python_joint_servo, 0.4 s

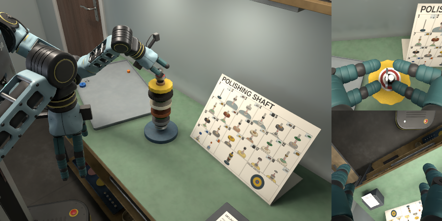R joints 49 82 -21 128 -77 115 135, 339 -333 352, 0 0 -100, 0 100 0, 112, tips 19 -66 131, 19 66 131, -19 66 131, -19 -66 131. L joints 48 -6 -30 87 -17 -103 136, 627 95 307, 65 28 -71, 40 -92 0, 15, tips 19 16 109, 19 -16 109, -19 -16 109, -19 16 109. Torso joints 744. Base. Camera 453 -816 812, 16 78 -60, 98 -20 0
right.servo_j([0.850, 1.426, -0.373, 2.226, -1.342, 2.009, 2.363])
right.gripper.move(0.112)
right.move_thumb(0.019, -0.066, 0.131)
right.move_index(0.019, 0.066, 0.131)
right.move_middle(-0.019, 0.066, 0.131)
right.move_ring(-0.019, -0.066, 0.131)
left.servo_j([0.833, -0.109, -0.531, 1.525, -0.295, -1.797, 2.366])
left.gripper.move(0.015)
left.move_thumb(0.019, 0.016, 0.109)
left.move_index(0.019, -0.016, 0.109)
left.move_middle(-0.019, -0.016, 0.109)
left.move_ring(-0.019, 0.016, 0.109)
torso.move(0.744)
base.move(0.000, 0.000, 0.000)

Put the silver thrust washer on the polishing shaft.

right.servo_j([0.850, 1.427, -0.373, 2.226, -1.342, 2.008, 2.362])
left.servo_j([0.834, -0.109, -0.532, 1.523, -0.297, -1.798, 2.366])
left.gripper.move(0.005)
left.move_thumb(0.019, 0.011, 0.109)
left.move_index(0.019, -0.011, 0.109)
left.move_middle(-0.019, -0.011, 0.109)
left.move_ring(-0.019, 0.011, 0.109)
